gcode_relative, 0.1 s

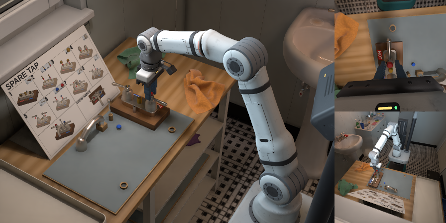R 602 -92 130, 0 0 -100, -4 100 0, 27. Base. Camera -123 968 1215, 39 -63 -67, -84 -54 1

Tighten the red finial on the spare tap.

G91 G1 X0.0 Y0.0 Z0.0 A0.0 B0.0 C0.0 S32.2
